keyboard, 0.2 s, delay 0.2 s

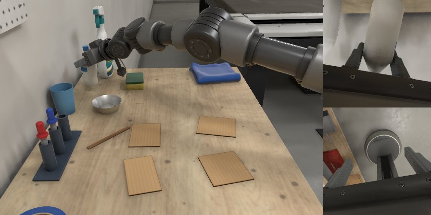R 694 262 809, 0 100 0, 100 0 -1, 110. L -281 341 985, -75 44 49, -54 0 -84, 51. Camera 445, -1 47 88, 100 2 0

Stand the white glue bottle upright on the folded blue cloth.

L> x10
